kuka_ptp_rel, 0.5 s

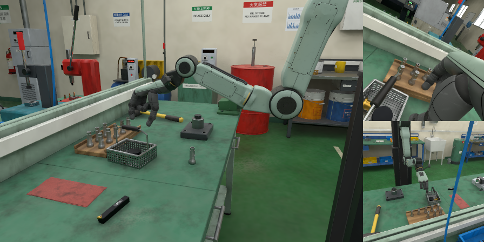R joints -3 7 108 -4 -66 18, 665 46 954, 22 13 -97, 96 -21 19, 35, tips 20 19 148, 19 94 150, 8 52 90, -13 48 79. Torso joints 723. Camera 256 888 1235, 27 -91 -30, -96 -28 0

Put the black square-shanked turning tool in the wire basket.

PTP_REL {A1 -11.28, A2 -10.60, A3 11.19, A4 -7.86, A5 6.42, A6 13.80}
GRIP(19.7)
SET_thumb({thumb_x 0.2, thumb_y 9.2, thumb_z 0.1})
SET_index({index_x 0.4, index_y -11.7, index_z 0.1})
